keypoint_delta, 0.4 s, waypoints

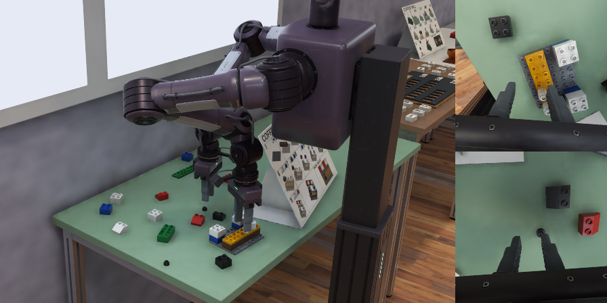R -28 870 1666, 0 100 0, -35 0 -94, 29. L 72 835 1445, 0 100 0, -42 0 91, 45. Base. Camera 917, 1 40 92, 100 -4 0

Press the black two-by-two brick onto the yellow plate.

R493504483499500501499499501 L458527427491500496511500507 B500500500
